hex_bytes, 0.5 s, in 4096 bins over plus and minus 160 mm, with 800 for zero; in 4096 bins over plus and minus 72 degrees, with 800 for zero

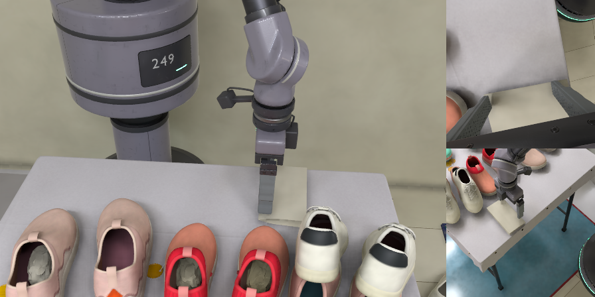R 84 605 660, 0 100 0, 11 0 99, 104. Camera 1287, 0 62 79, 100 -1 0

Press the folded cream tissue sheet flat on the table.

8057FF80180080080061C
